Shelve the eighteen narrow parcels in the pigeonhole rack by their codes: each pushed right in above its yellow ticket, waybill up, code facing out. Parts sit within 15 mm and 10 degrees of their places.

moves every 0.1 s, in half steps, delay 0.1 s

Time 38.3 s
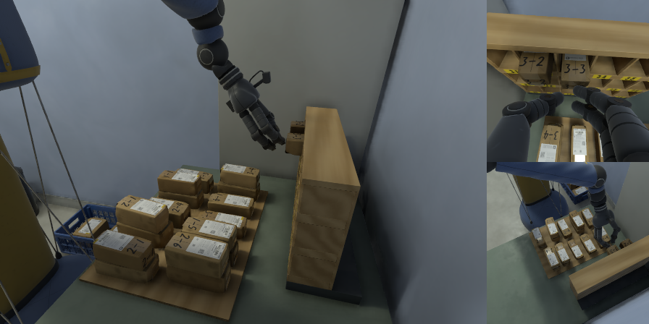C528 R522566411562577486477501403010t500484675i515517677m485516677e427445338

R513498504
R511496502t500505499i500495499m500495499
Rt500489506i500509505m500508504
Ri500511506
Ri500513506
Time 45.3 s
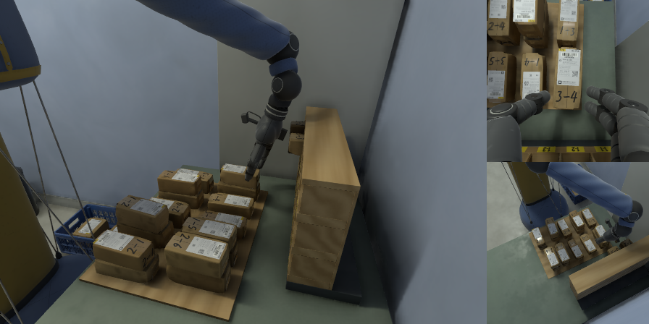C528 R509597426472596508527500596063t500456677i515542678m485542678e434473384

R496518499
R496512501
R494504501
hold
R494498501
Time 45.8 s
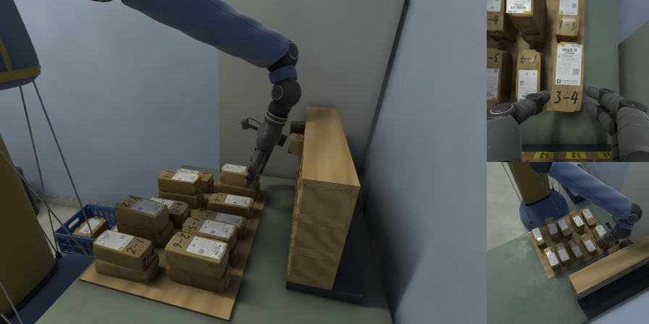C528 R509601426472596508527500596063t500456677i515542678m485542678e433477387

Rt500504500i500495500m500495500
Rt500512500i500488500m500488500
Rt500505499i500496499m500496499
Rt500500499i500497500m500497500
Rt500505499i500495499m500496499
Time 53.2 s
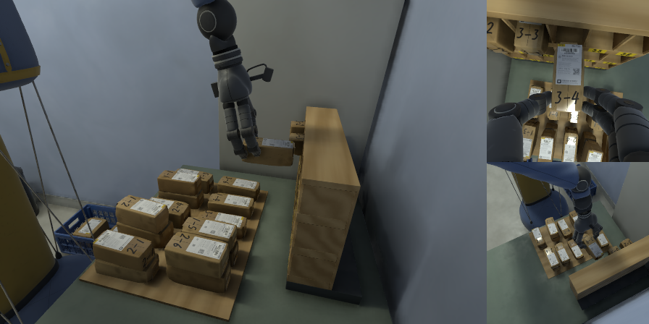C528 R505561391528596496484500401048t500463676i515534678m485535678e417424324

hold
hold
R496496503
hold
R498496502
hold
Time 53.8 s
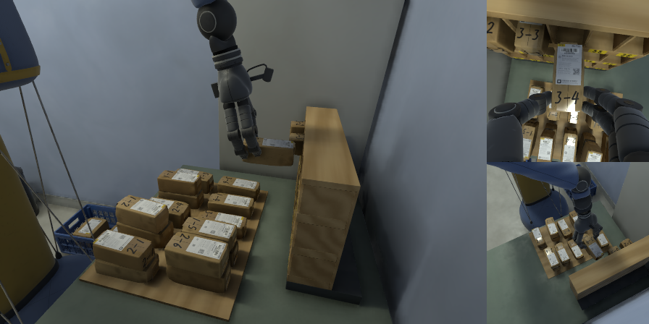C528 R505561390529596496484500401048t500463676i515534678m485535678e417424324

R499496504500498500500
hold
R498496502
hold
R502496502
R510496498500500498500e505522493
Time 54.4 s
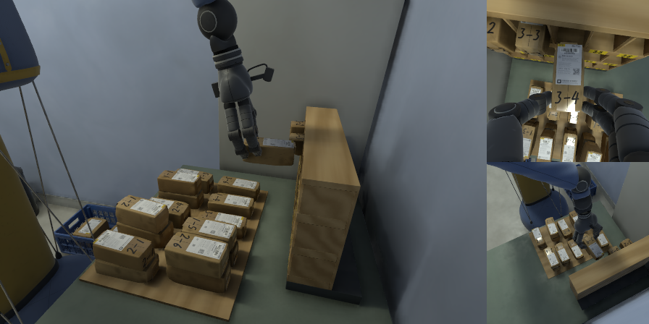C528 R505561391529596496485500401048t500463676i515534678m485535678e417424324

R524496496e506538489
R535498493499500496500e509542492
R543498492
R546498494
R544498496
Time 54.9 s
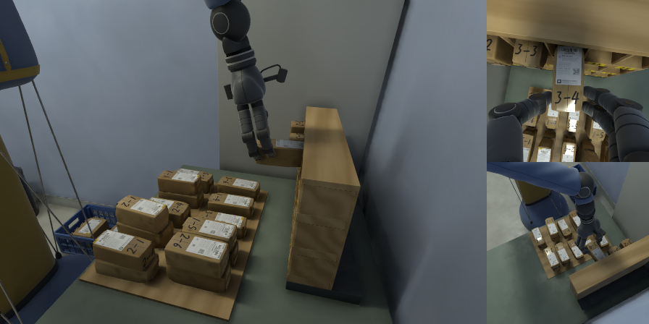C528 R514561389530595496485500401048t500463676i515534678m485535678e419430323

R544498498
R540500497
R532502496
R524502498
R516500501
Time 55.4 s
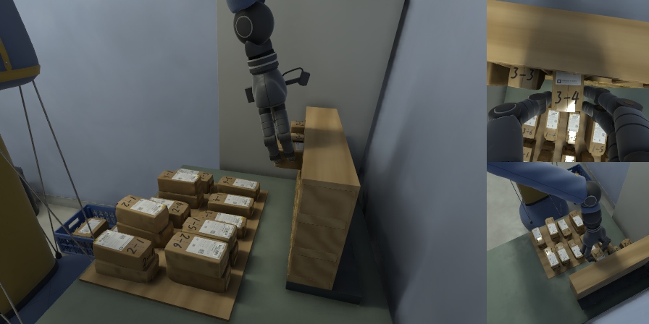C528 R524562387530595496485500401048t500463676i515534678m485534678e422433327

R509500502
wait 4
Rt500513497i500490498m500490498
Rt500505499i500497499m500496499
Rt500499500i500501500m500501500
Rt500498500i500502500m500502500
Rt500498500i500502500m500502500
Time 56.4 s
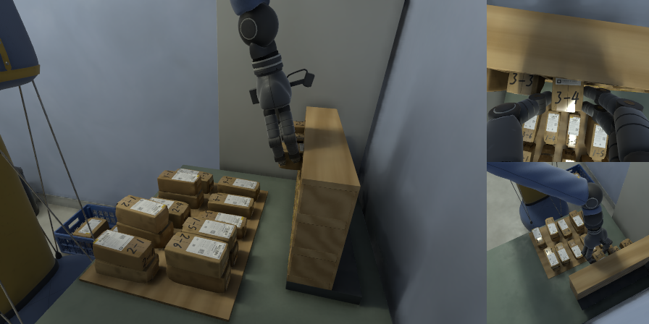C528 R526563387531595496485500401051t500462676i515535678m485536678e422434329

hold
Rt500499500m500501500
R487496505
R472496505t500499500
R457496508i500502500m500501500
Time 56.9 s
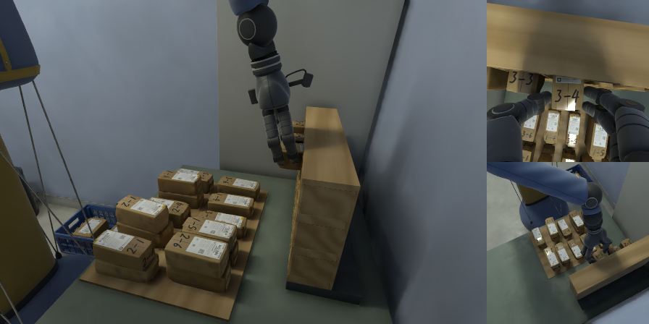C528 R525563387531595496485500401054t500460676i515537678m485537678e422434328

R447496508
R449498508m500501500
R461500507t500503500i500496500m500496500
R479502510499502496500t500504500
R494504513498504490500t500508500i500492500m500492500
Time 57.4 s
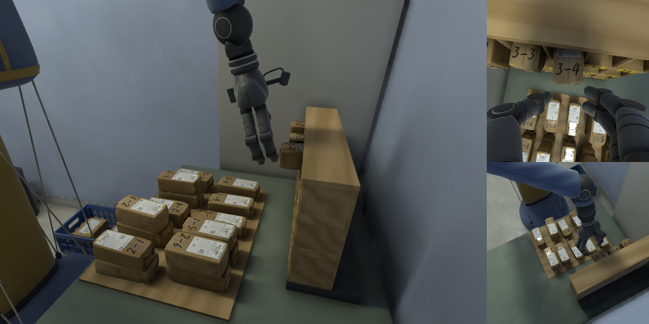C528 R514563388531595496485500401053t500461676i515537678m485537678e419432323

R499508518497508482500t500511500i500488500m500489500
R500512522494510477500t500511500i500488500m500489500
R502510520494508477500t500511500i500488500m500489500e510510522
R505506517495506483500t500511500i500489500m500489500
R512500512498504488500t500501500i500499500m500499500
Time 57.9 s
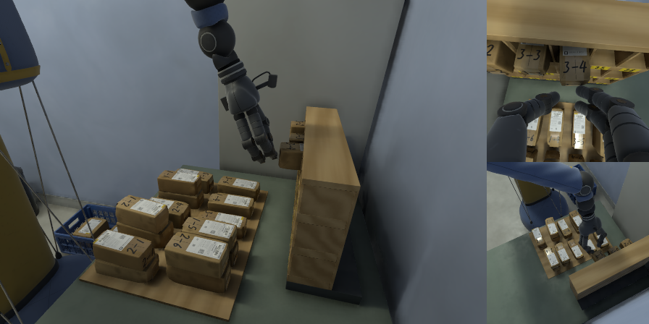C528 R515566392546588490479500402024t500476676i515522678m485522678e421433325

R516500507t500507498i500494498m500494498
R517500503t500513495i500489496m500490496
R515498505t500517494i500486496m500486496
R513496506
R509496506t500507497i500493498m500493498
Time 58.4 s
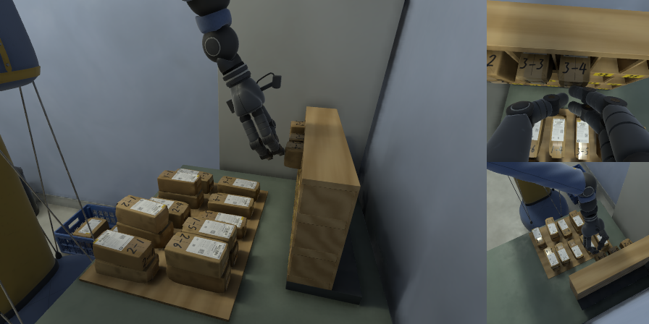C528 R519566393549587489477500403000t500492671i515508675m485509674e422435328

Rt500490506i500508504m500508504
Ri500509504
Ri500511504
Ri500509503
R498498500t500497500i500509502m500502500
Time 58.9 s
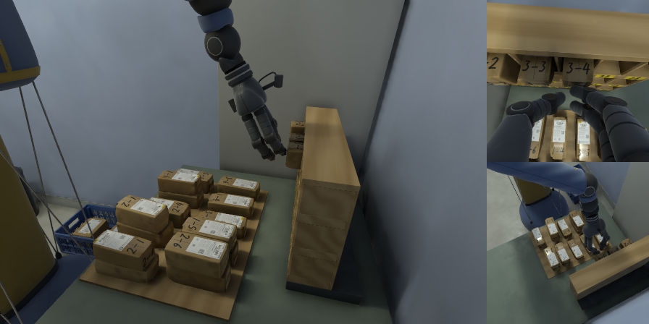C528 R520566394549587489478500403007t500484677i515513677m485515678e422435329

R488494502i500509503m500502500
R473492507t500496500i500510502m500504500
R450488515t500496500i500504500m500504500
R429490521500500498500t500496500i500501499m500504500
R417500526499500496500t500495500i500501499m500505500
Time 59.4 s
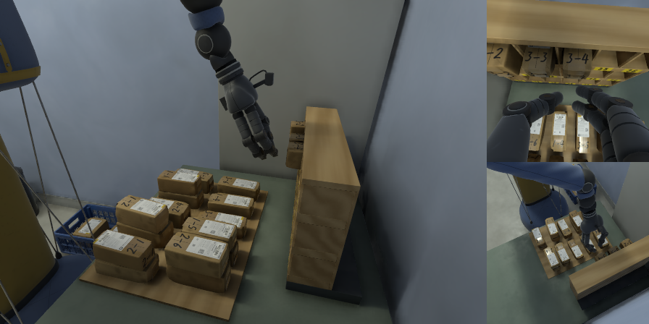C528 R513565395549586489478500403019t500479677i515523679m485519678e421433327

R413514526497500496500t500496500
R416522528497500494500t500494500i500504499m500506500e505506507
R418526528499500492500t500496500i500503500e508508513
R416528528499500492500t500494500i500506500m500507500
R411528527497500494500t500496500i500504500m500504500
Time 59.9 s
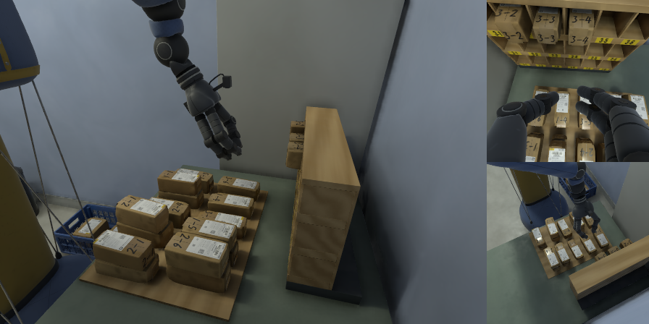C528 R492569402554583488478500403031t500472677i515526678m485526678e421432327

R413526526497500493500t500494500i500507500m500506500
R415526526497500493500t500496500i500504500
R417528526499500494500t500494500i500506500m500506500
R415530526499500494500t500496500m500504500e519526547
R417532526t500495500i500505500m500505500
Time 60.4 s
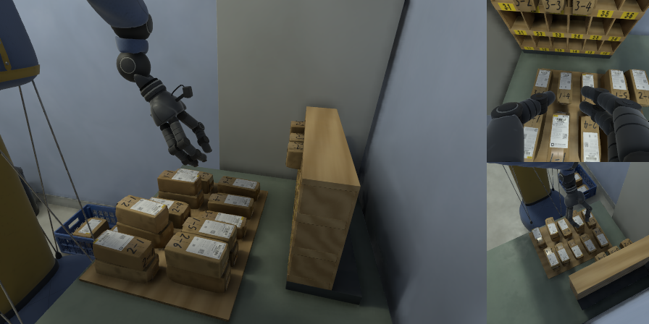C528 R470577408559580487478501402047t500465677i515534678m485534678e425437334

R418532530497502496500
R420534529497502496500t500496500i500504500m500504500
R418536530t500496500i500504500m500504500
R420534529498500498500e520526594
R428528526498500498500t500497500i500503500m500503500e516498619
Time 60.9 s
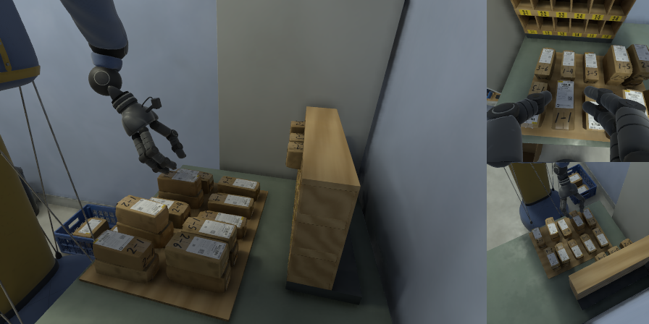C528 R449586415562578487478501402058t500459677i515539678m485539678e431446351

R443520521498500498500e511496602
R462512513e505506558
R481508506498502500500e502512520
hold
hold
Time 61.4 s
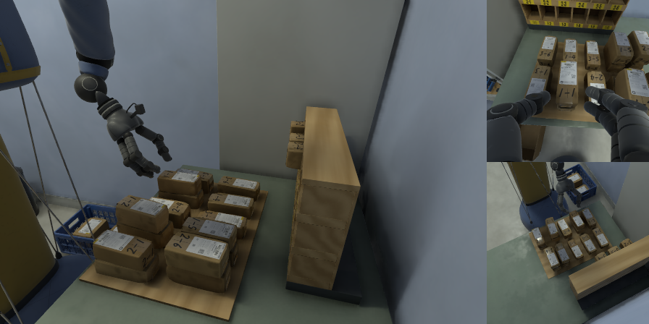C528 R438590418563577486478500402062t500457677i515541678m485541678e433447372

hold
hold
R497498505
R497498505
R497500505
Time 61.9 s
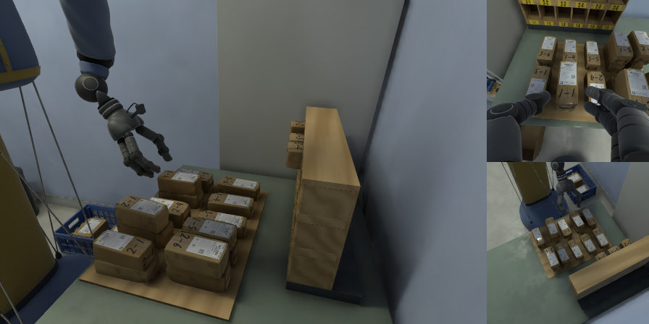C528 R438590418562577485478500403062t500457677i515541678m485541678e433447373

hold
hold
hold
R502508502
R506522501t500501500i500499500m500499500
R508534499
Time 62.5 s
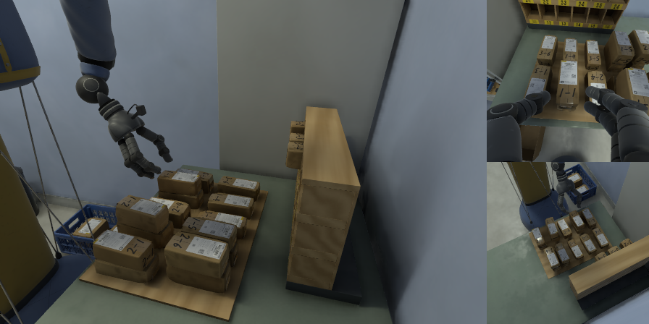C528 R439592418562577485478500403062t500457677i515541678m485541678e433448373

R510540498
R510538498
R510530498
R506520501
R502514502
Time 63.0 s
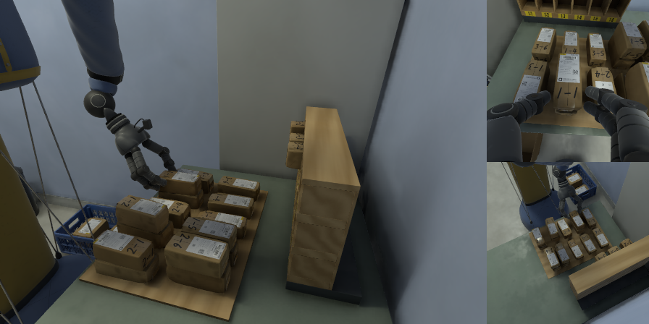C528 R442602417562577485477499403061t500458677i515541678m485541678e434456371

hold
hold
hold
R498498502t500508500i500491500m500492500
Rt500502500i500499500m500499500
Rt500507499i500494499m500495499
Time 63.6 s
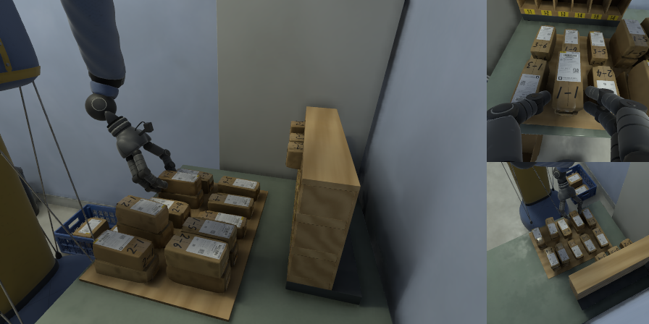C528 R442603417562577485478500403060t500458677i515541678m485541678e434458370

Rt500505500i500495500m500495500
Ri500495500m500495500
Rt500499500i500501500m500501500
Rt500506498i500496499m500497499
Rt500513496i500490497m500491498
Rt500518495i500486497m500487497
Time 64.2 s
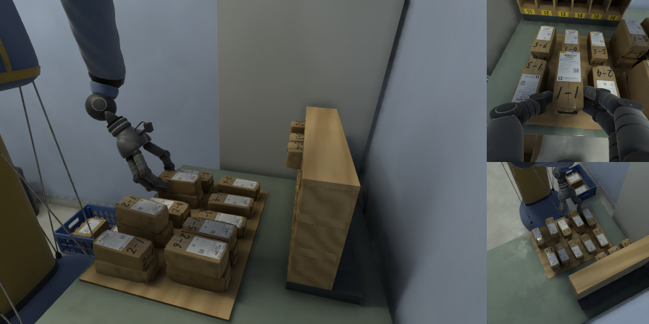C528 R442603417562577485478500403048t500465676i515535678m485535678e434458370

Rm500487497
Rt500517496i500486497m500487497
hold
hold
R500496500
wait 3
R500490502
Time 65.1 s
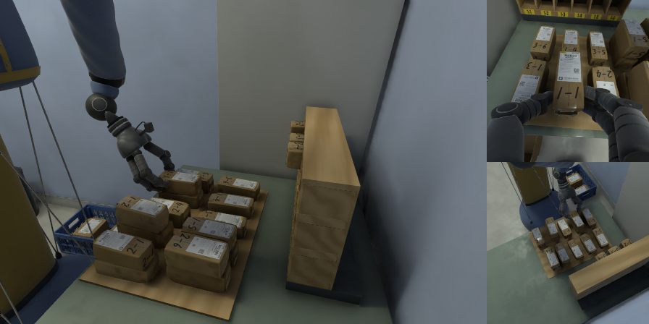C528 R443603417562577485478500403045t500466676i515534678m485534678e434457369

R505480503
R513468506
R525462512500498500500e497462482
R543464522500496500500
R560470536
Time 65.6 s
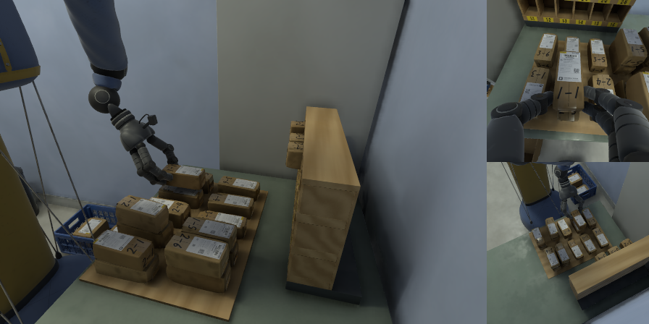C528 R447597418562577486478500402045t500466676i515534678m485534677e433452368

R570482548500496500500
R580484556500494498500e497522464
R582486556500494498500e497532462
R581488554502494500500e501520482
R581490554502494500500
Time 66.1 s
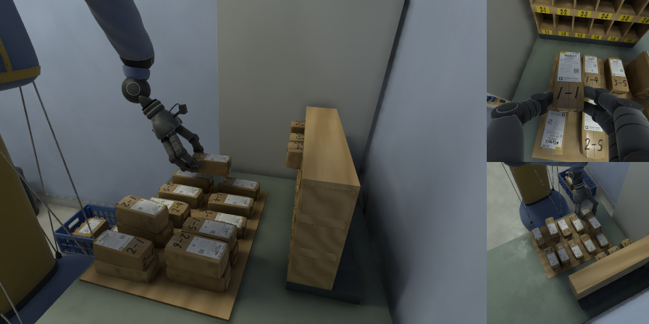C528 R467593431563577488482499402045t500466676i515534678m485534677e433452364

R583492552502494498500
R581508542
R586516533502496500500
R588524526502496500500
R587526520e502558487
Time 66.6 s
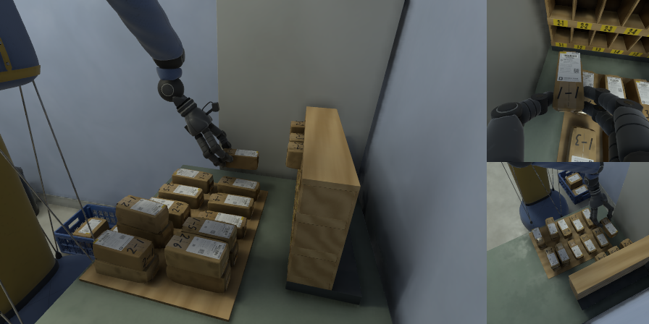C528 R489595441563577490485500401045t500466676i515534678m485534677e433455367

R584524513500496498500e499560486
R576524506
R570516503502498498500
R559516501
R546510497
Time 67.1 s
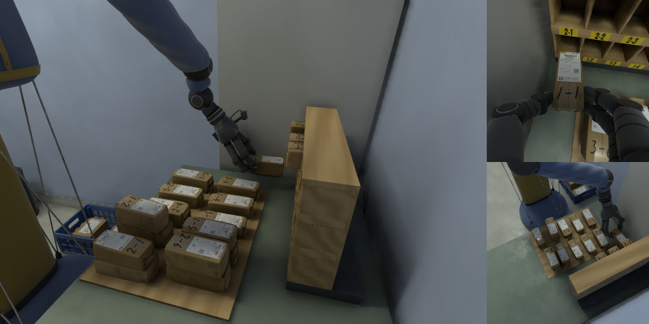C528 R510601444563577491487499401045t500466676i515534678m485534677e434465368

R530506498
R514502497
hold
hold
R496498503
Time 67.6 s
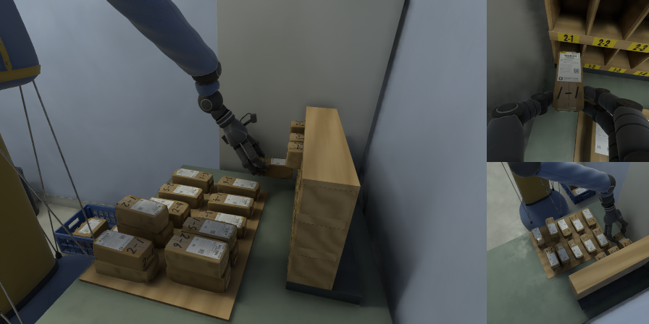C528 R516602443564577492487500401045t500466676i515534678m485534677e434467368

hold
hold
R507498503500502498500
R516500501
R531500500500502498500
R540500499500502498500
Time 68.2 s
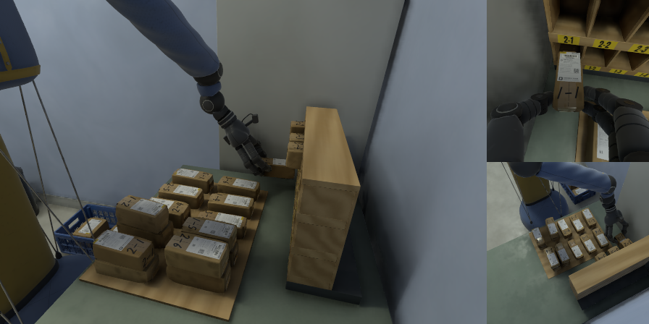C528 R519603443564576491486500401045t500466676i515534678m485534677e434467369

R547498499
R546498497e499528504
R546496495e497540494
R542498494e497538496
R536498497
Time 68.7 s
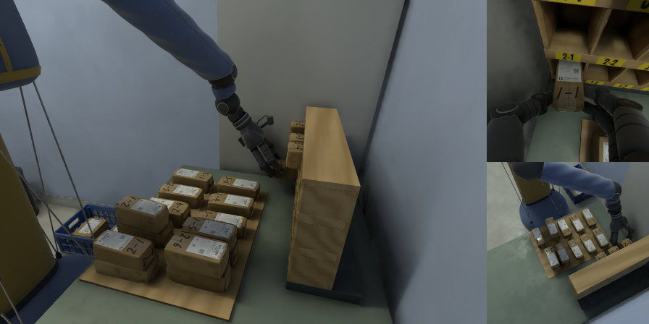C528 R531603442564576490485500401045t500466676i515534678m485534677e434473370

R528504499
R520502498
R512502500
hold
hold
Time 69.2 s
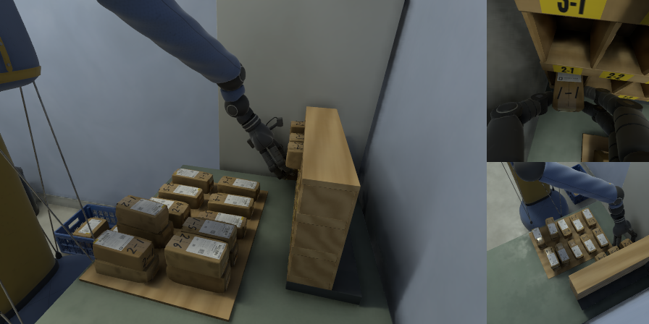C528 R537604441564576491485500401045t500466676i515534678m485534677e433476372

hold
Rt500508498i500493499m500493499
Rt500501500i500500501m500499500
Rt500499500i500502500m500502500
Rt500498500i500503500m500503500
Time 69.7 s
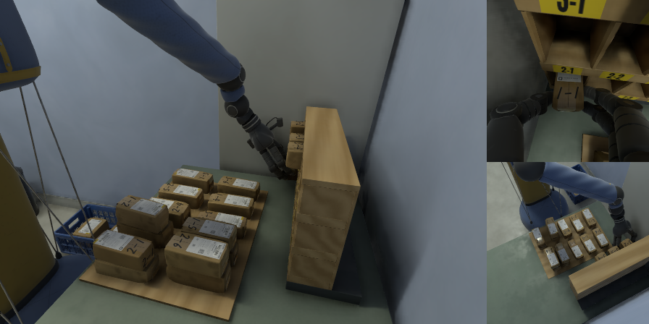C528 R537605441565576491486500401047t500465676i515535678m485535678e433476372

Rt500498500
hold
R498498502m500499500
Rt500498500m500499500
R493498503m500501500
R480496504m500501500
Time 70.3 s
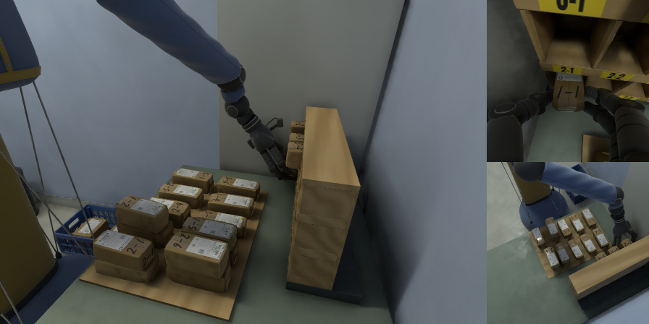C528 R537605441565576491486500401052t500462676i515537678m485537678e433476372

R466496504
R452496507
R451498509
R461496507
R475498507498498500500t500505500i500495500m500496500
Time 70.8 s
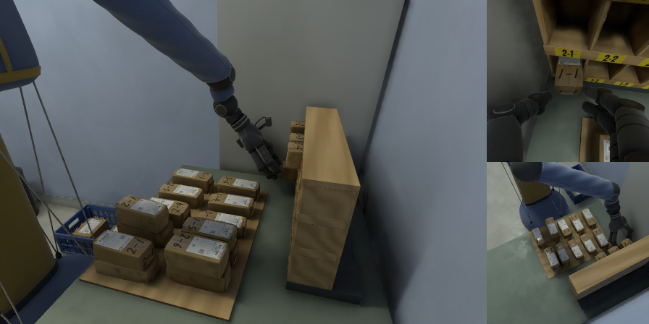C528 R528605442565576491486500401054t500461676i515537678m485538678e433474369

R489500506498496500500
R496502509500492502500t500512500i500488500m500489500
R500504510500486502500t500512500i500488500m500489500
R500504510500484502500t500512500i500488500m500489500
R504504509500486502500t500512500i500488500m500489500
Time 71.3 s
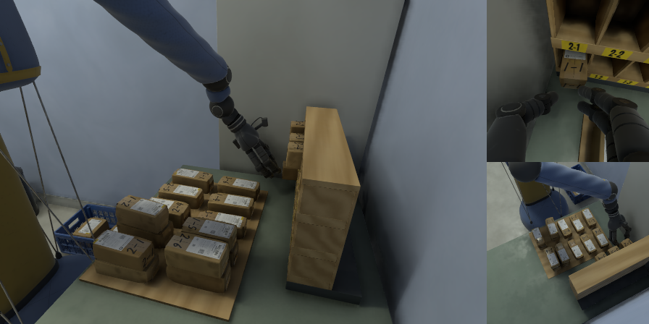C528 R526606444565576495493500400030t500474677i515525678m485527678e433473367

R508502509500492500500t500505500i500494500m500489500
R513500506500496500500t500505500i500495500m500496500
R515498505t500503500i500496500m500495500
R517498505t500502499i500498499m500499499
R514498508t500507497i500494498m500494498
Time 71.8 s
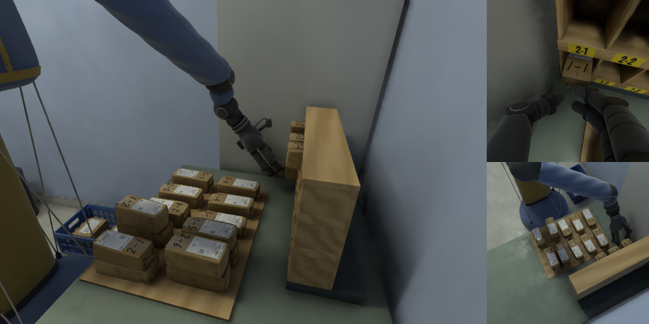C528 R529607445564577499498500400010t500483676i515516678m485517678e433473367

R511498506t500513495i500490496m500490497
R507496505t500516494i500488496m500488496
hold
Rt500491504i500506503m500505503
hold
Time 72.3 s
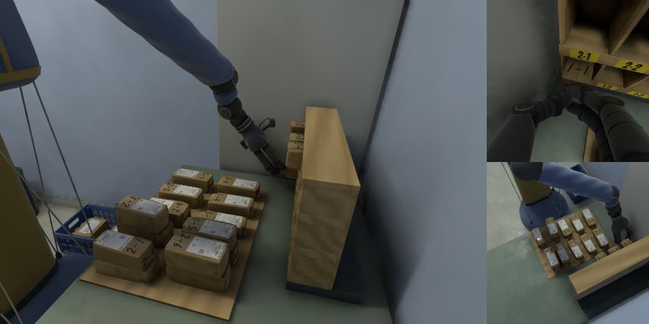C528 R531607446564577499498500400000t500495672i515507675m485507675e433474369

hold
Ri500506502m500503501
hold
R494496499t500498500i500508502m500502500
R482490499i500509503m500502500
R460478495t500494500i500512502m500506500
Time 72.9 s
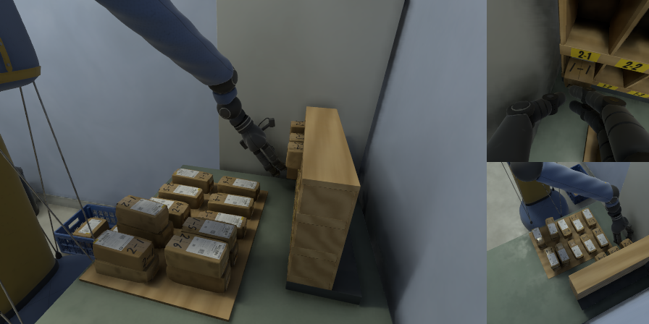C528 R531606446564577499498500400005t500485676i515512677m485514678e433473369

R437468491i500506500
R423464480500502500500t500493500i500505499m500507500
R417462471500506500500i500501499m500505500
R419464460498508502500t500494501i500503500m500506500
R422466454498510502500t500496500i500503500
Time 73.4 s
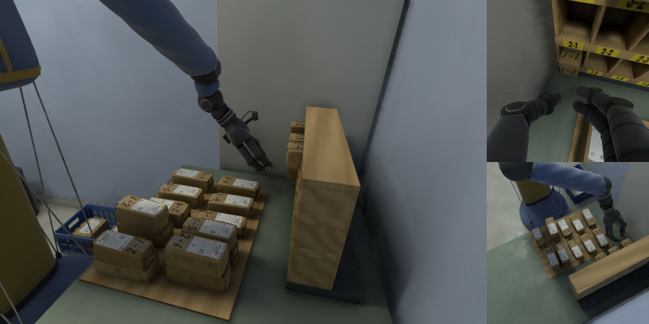C528 R515599441565576498497500400022t500477676i515523678m485521678e433466359

R423468449498510502500t500494500i500505500m500506500
R423468445498510502500
R423466445498510502500t500494500i500505500m500506500
R423466447498512502500i500504500m500504500e490474459
R423466447498512502500t500495500i500506500m500505500e489474465
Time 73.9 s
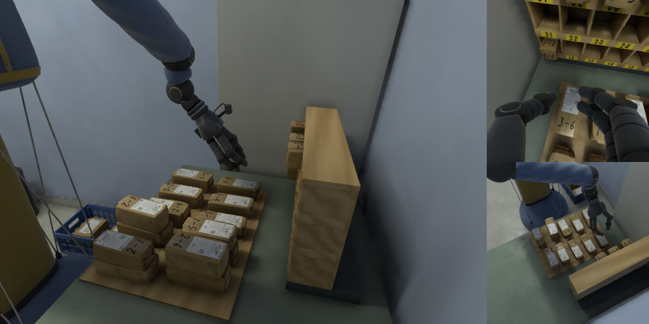C528 R495591428563577493489500401036t500470676i515528678m485528678e430459345

R421468448498512502500e490476467
R421476446498512502500t500495500i500505500m500505500e490484467
R423474447498510500500t500497500
R417490446498510500500t500496500i500504500m500504500
R413500449498508500500t500498500
